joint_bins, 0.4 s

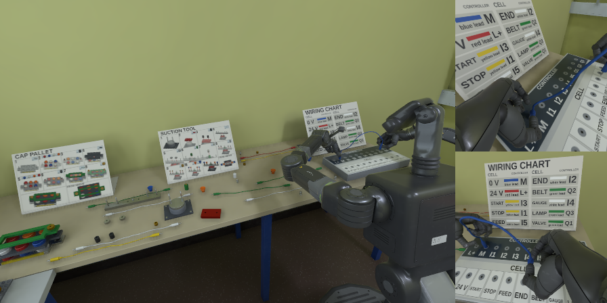R joints 87 82 -64 105 -76 49 -142, 540 -325 903, 6 64 -77, 100 -9 0, 2, tips 18 34 106, 18 56 108, 7 45 63, -10 43 56, -22 42 51. L joints 96 10 -76 69 90 -50 35, 609 -142 854, -30 -51 -81, -86 50 0, 13, tips 17 -27 107, 17 -66 108, 6 -43 74, -10 -40 65, -21 -39 59. Torso joints 138. Base. Camera -366 682 1496, 87 -15 -46, -21 -98 -6

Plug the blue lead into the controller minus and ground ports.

128 126 128 135 120 126 139 0 128 127 129 128 128 127 128 128 128 128 128 128 128 128 128 136 133 137 123 137 115 119 31 128 128 128 128 128 128 128 128 128 128 128 128 128 128 128 128 128 128 128
